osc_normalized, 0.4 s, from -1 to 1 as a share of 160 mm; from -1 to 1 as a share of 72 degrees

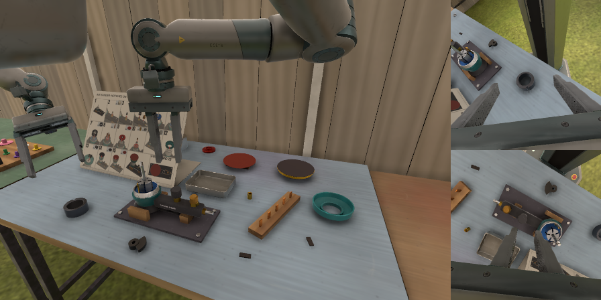R 317 -47 178, 0 0 -100, -36 93 0, 35. L 251 285 127, -36 -59 -72, -76 63 -14, 112. Base. Camera -105 -379 431, 83 36 -42, 39 -92 -2

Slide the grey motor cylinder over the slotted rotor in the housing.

[0.028, -0.176, -0.059, -0.003, -0.001, -0.062, 0.38, -0.034, -0.039, -0.007, 0.099, -0.075, -0.178, -0.75, 0.000, 0.000, 0.000]
